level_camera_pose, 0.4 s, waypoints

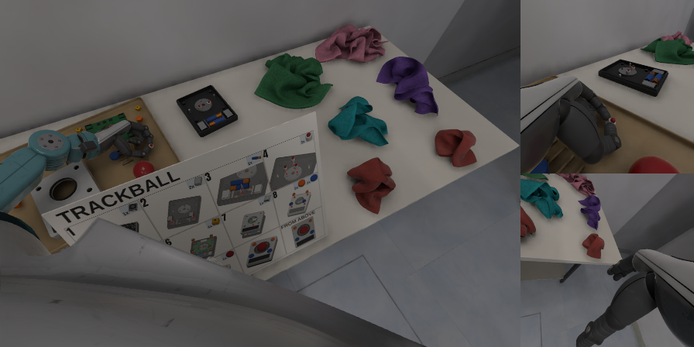R 499 380 105, 0 100 0, 34 0 94, 96, tips 15 -12 123, 21 106 124, 4 106 125. L -300 553 403, 68 73 1, -3 3 -100, 1, tips 18 -34 107, 19 -56 108, 7 -44 65. Base. Head 20 60. Camera 569, 0 87 50, 100 0 0
R625595276500600500534500594096t500500500i500500500m500500500 L425638351568573501497503400001t500500500i500500500m500500500 B500500500 E500500

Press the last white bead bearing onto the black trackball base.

L425640351568574501497504400001t501498498i501503499m500500501 E495505
